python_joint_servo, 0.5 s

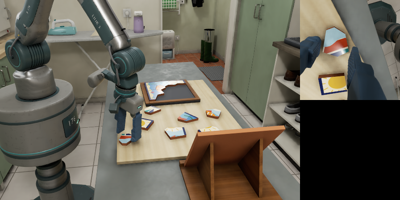R joints 27 33 111 1 47 -87, 439 -206 901, -17 11 -98, -84 51 20, 53. Torso joints 178. Base. Camera 627 -900 1355, -12 89 -44, 99 12 -2
arm.servo_j([0.477, 0.567, 1.945, 0.025, 0.825, -1.517])
arm.gripper.move(0.053)
torso.move(0.178)
base.move(0.000, 0.000, 0.000)

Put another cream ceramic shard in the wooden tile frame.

arm.servo_j([0.476, 0.587, 1.945, 0.026, 0.803, -1.517])
